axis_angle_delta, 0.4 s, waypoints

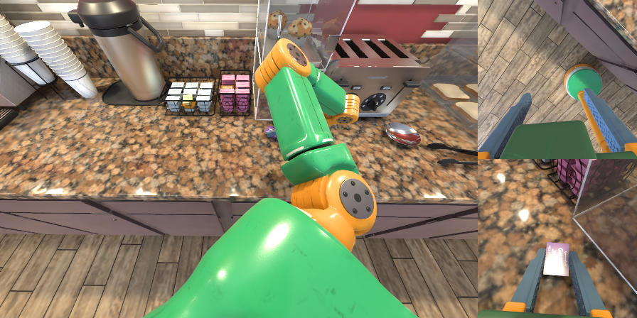R 303 -417 24, 69 10 -72, 14 -99 0, 35. L 346 252 181, 0 0 -100, 0 -100 0, 80. Camera 104 -50 431, 40 -39 -83, -70 -72 0

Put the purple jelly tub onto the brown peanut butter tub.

right position: 2.7 2.6 10.4; rotation: -0.01 -0.01 -1.00 15.4; gripper: 3.3
left position: 0.0 0.0 0.0; rotation: -0.51 -0.83 0.23 0.1
